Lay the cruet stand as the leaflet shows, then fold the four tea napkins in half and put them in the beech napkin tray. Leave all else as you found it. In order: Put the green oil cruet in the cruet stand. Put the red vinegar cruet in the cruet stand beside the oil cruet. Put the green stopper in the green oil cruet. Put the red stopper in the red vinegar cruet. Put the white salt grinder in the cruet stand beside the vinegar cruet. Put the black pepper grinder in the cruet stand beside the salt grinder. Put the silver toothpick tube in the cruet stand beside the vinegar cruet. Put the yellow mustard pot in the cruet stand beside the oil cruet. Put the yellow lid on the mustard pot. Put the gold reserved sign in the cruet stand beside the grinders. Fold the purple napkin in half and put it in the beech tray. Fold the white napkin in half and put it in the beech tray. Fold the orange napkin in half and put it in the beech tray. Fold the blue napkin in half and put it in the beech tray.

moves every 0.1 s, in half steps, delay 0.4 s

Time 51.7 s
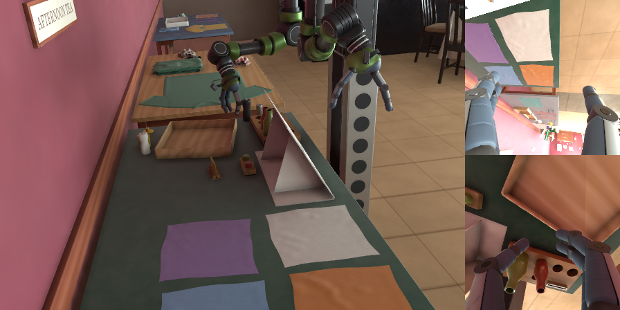C525 R492647670500600500443500582043t500470645i512529647m488529647e560583723 L580599530486589456599509486126t500575645i512426647m488426647e568580636

R501526392498476501500
R512530397498476501500
R526536404499474502500
R541542410499472504500
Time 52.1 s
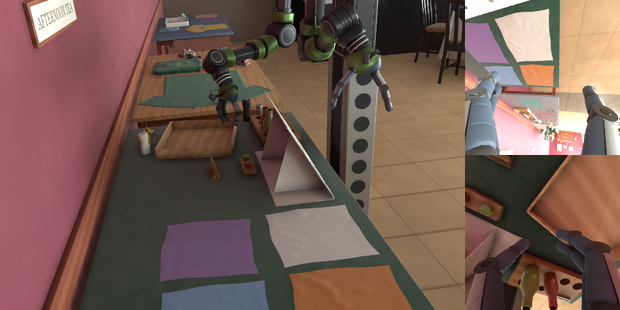C525 R489651652500600501433499574043t500470645i512529647m488529647e548582716 L580599530486589456599509486126t500575645i512426647m488426647e568580636

R556548416499470504500
R564550425498472506500
R559544436498476506500
R548534452499480504500
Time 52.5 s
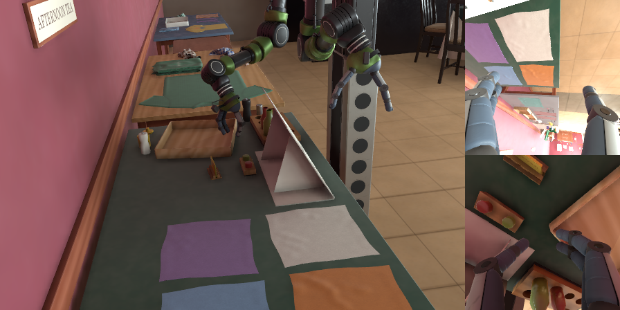C525 R491656635499600501424499565043t500470645i512529647m488529647e539580705 L580599529486589456599509486126t500575645i512426647m488426647e568580636

R532520470499486502500
hold
hold
hold
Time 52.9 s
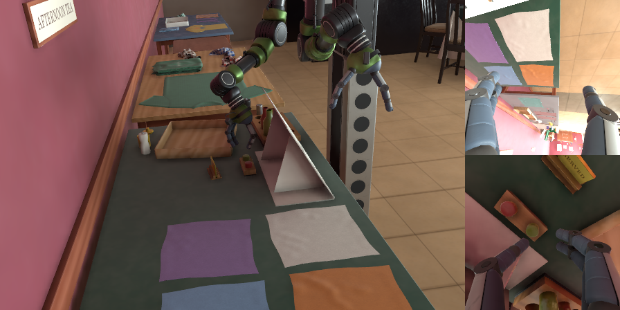C525 R500664623496600501415497552043t500470645i512529647m488529647e537577697 L580599529486589456599509486126t500575645i512426647m488426647e568580636

hold
R501500502
R501502502i500499500
R501512502t500504499i500496499m500496499
R501522502t500502500i500498500m500498500
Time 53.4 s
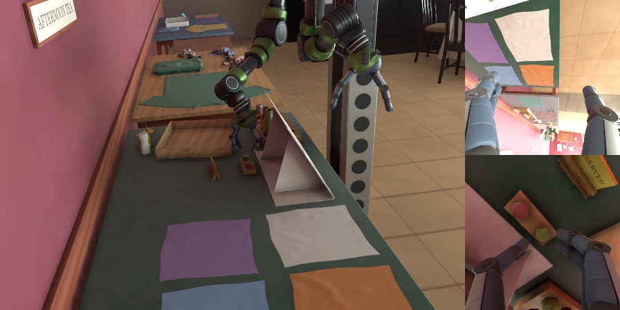C525 R503666620496600500413496548043t500470645i512529647m488529647e536576693 L580599529486589456599509486126t500575645i512426647m488426647e568580636

R503528505499502502500t500506499i500495499m500495499
R503530505t500499500i500500501m500500501
R503530505t500499500
R501526502t500498501
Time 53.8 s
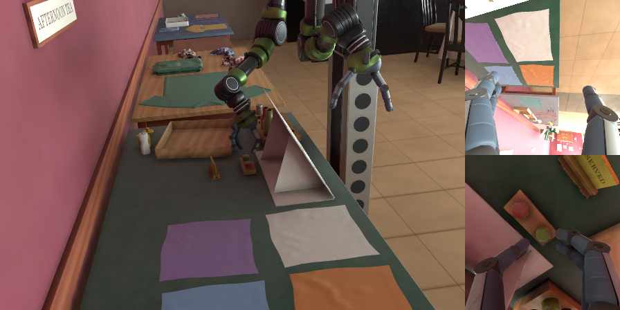C525 R503667620496600500413496548038t500472645i512527646m488527646e536575692 L580599529486589456599509486126t500575645i512426647m488426647e568580636

R501522502
R501516502i500500499
hold
hold
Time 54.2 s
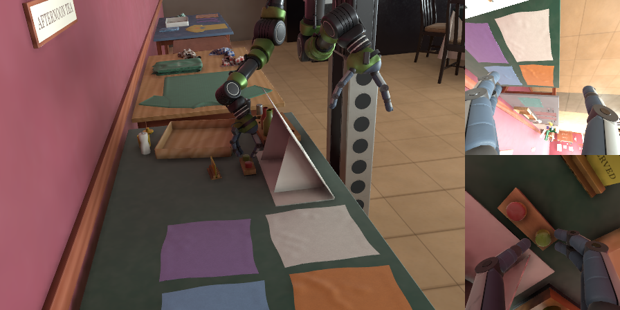C525 R503672621495600500413496549038t500472645i512527647m488527647e535575691 L580599529486589456599509486126t500575645i512426647m488426647e568580636

hold
Rm500500499
hold
hold
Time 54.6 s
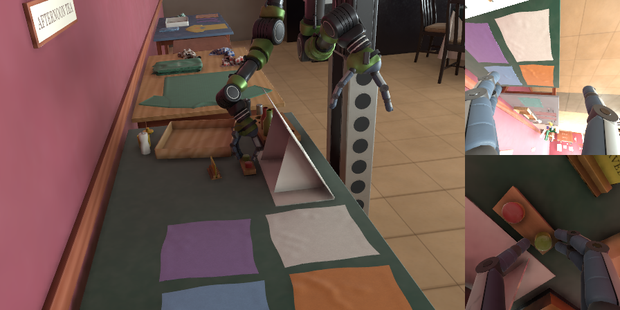C525 R503674621495600500413496549039t500472646i512527646m488527647e534574689 L580599529486589456599509486126t500575645i512426647m488426647e568580636

Rt500505500i500496500m500496500
hold
Rt500505500
Rt500500499i500496500m500496500
Ri500496500m500496500
Ri500496500m500496500
Ri500496500m500496500
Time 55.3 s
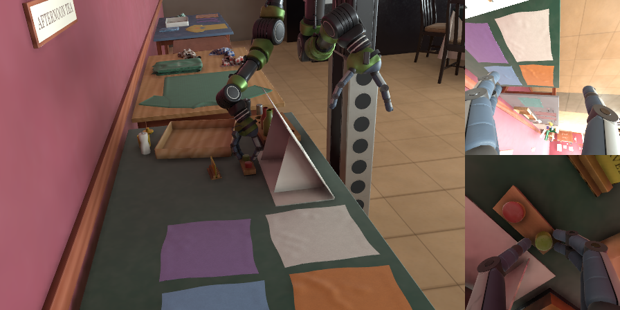C525 R503674621495600500413496549034t500474646i512524646m488524646e534574689 L580599529486589456599509486126t500575645i512426647m488426647e568580636

Rt500499500i500496500m500496500
Ri500496500m500496500
Ri500496500m500496500
Ri500499500m500496500
Ri500501500m500496500
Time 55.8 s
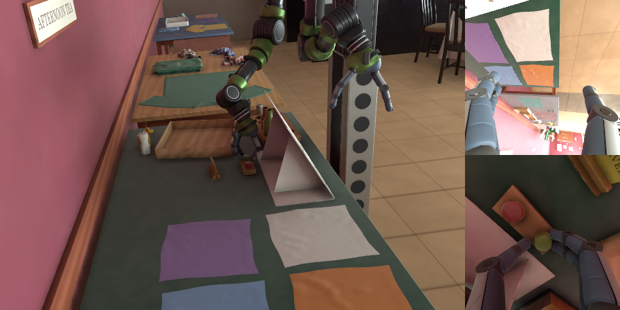C525 R503674621495600500413496549030t500473645i512519646m488521646e534574689 L580599529486589456599509486126t500575645i512426647m488426647e568580636

Rm500496500
Rm500496500
Rm500496500
Rm500495500
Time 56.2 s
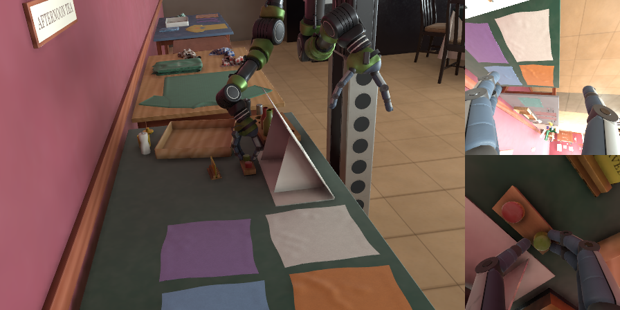C525 R503674621495600500413496549028t500472645i512517647m488517646e534574689 L580599529486589456599509486126t500575645i512426647m488426647e568580636

Ri500499500m500499500
Rt500506498i500495498m500496498
Rt500513497i500490497m500491497
Rt500516495i500488496m500488495
hold
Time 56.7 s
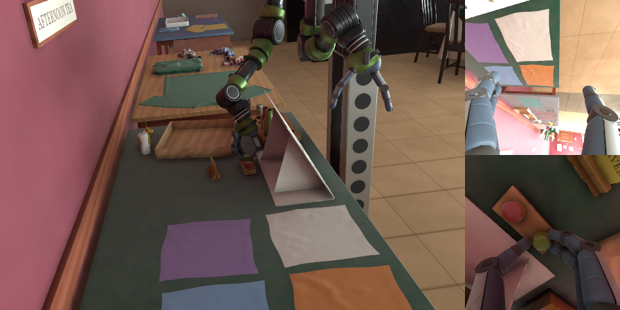C525 R503674621495600500413496549027t500472645i512518647m488514647e534574689 L580599529486589456599509486126t500575645i512426647m488426647e568580636

Rt500515495
Ri500489496m500491497
Rt500515496m500492497
hold
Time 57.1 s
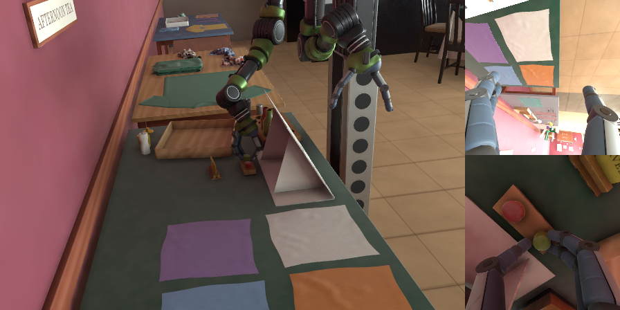C525 R503674621495600500413496549022t500474644i512515646m488511645e534574689 L580599529486589456599509486126t500575645i512426647m488426647e568580636

hold
hold
hold
hold
hold
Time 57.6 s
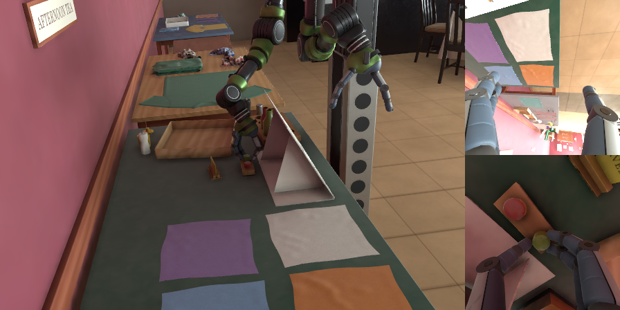C525 R503674621495600500413496549021t500474645i512515646m488511645e534574689 L580599529486589456599509486126t500575645i512426647m488426647e568580636

hold
hold
hold
hold
hold
Rt500515495
Ri500489496
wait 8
Rm500493497
Rm500493498
hold
Rt500512496i500491497m500494498
Rt500505499i500496499m500498499
Rt500499500i500501500m500501500
Rt500498500i500502500m500502500
Rt500496500i500503500m500503500
R502500501t500496500i500504500m500504500
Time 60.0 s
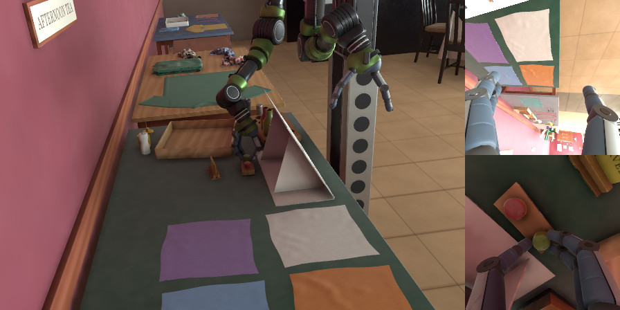C525 R503674621496600500413496549022t500475645i512515646m488511646e534574689 L580599529486589456599509486126t500575645i512426647m488426647e568580636

Rt500499500i500503500
Rt500503500m500503500
Rt500504500m500503500
hold
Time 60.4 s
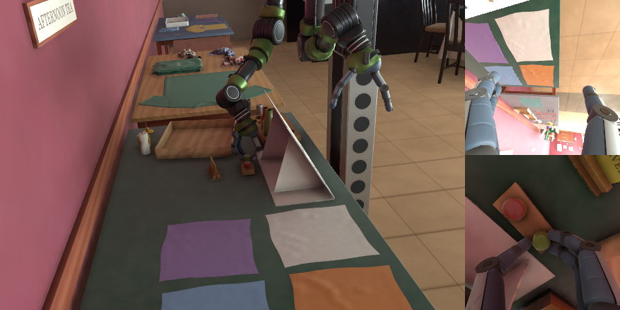C525 R503675621495600500413496549025t500472645i512517646m488513645e534574689 L580599529486589456599509486126t500575645i512426647m488426647e568580636

hold
Rt500501500m500500501
Rt500501500m500499500
hold
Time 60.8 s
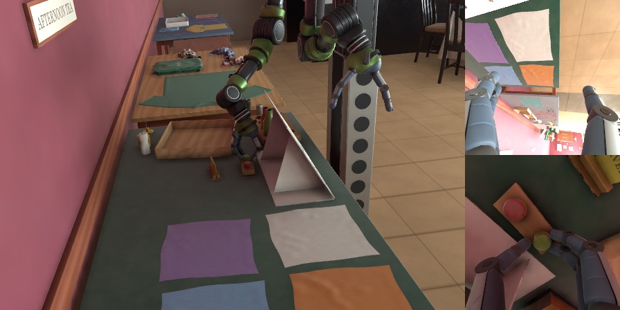C525 R503675621495600500413496549028t500473645i512520646m488516645e534574689 L580599529486589456599509486126t500575645i512426647m488426647e568580636

R503500505
hold
Rt500501500
Rt500501500
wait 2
R501496498501498498500
